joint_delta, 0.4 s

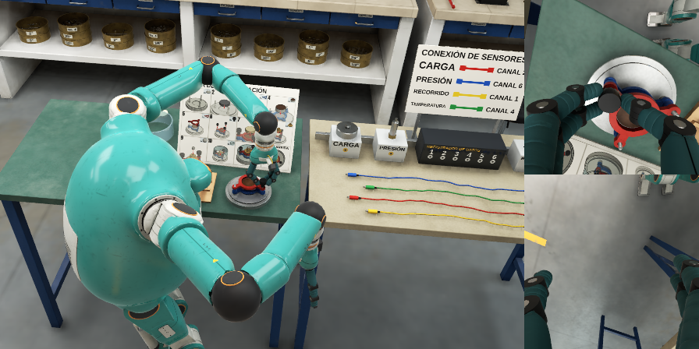R joints 65 111 -54 130 107 -81 -52, 296 -383 162, 0 0 -100, 0 100 0, 126, tips 0 -75 146, 12 74 147, -12 74 147. L joints 94 47 -80 108 -87 82 -107, 404 75 87, 0 0 -100, -99 12 0, 16, tips 0 17 145, 12 -17 146, -12 -16 146. Torso joints 485. Base. Camera -185 -1083 1260, 34 67 -66, 91 -42 4

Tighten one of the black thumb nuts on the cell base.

R500500500499500500500500i500500500m500500500 L489500512500491506094485t500493498i500506498m500504499 B500500500
